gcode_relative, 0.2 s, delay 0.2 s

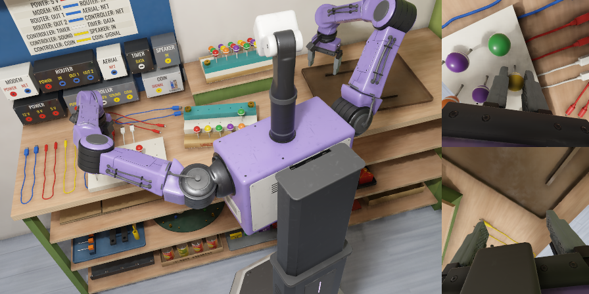R 441 -439 171, 0 0 -100, -90 -44 0, 94. L 598 403 71, 0 0 -100, 68 -73 0, 25. Base. Camera -591 426 1159, 64 -25 -73, -46 -89 -9

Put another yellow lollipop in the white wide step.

T1 G91 G1 X0.0 Y0.0 Z0.0 A0.0 B0.0 C0.0 S94.0
T2 G91 G1 X-0.8 Y-0.1 Z19.5 A0.0 B0.0 C0.0 S18.5
